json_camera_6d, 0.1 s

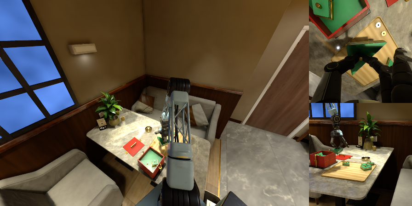R 100 398 1131, 0 83 56, -28 -53 80, 8, tips 0 -16 175, 30 105 172, 0 15 178, -30 105 172. Base. Camera 1172, 0 -84 -55
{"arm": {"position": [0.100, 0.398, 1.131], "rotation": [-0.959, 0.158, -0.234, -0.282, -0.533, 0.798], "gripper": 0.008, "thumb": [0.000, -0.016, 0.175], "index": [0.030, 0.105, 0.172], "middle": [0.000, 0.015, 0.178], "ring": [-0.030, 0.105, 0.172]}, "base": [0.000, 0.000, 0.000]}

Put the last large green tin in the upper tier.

{"arm": {"position": [0.043, 0.406, 1.090], "rotation": [-0.773, 0.347, -0.531, -0.635, -0.424, 0.646], "gripper": 0.000, "thumb": [0.000, -0.007, 0.172], "index": [0.030, 0.108, 0.170], "middle": [0.000, 0.002, 0.172], "ring": [-0.030, 0.109, 0.170]}, "base": [0.000, 0.000, 0.000]}
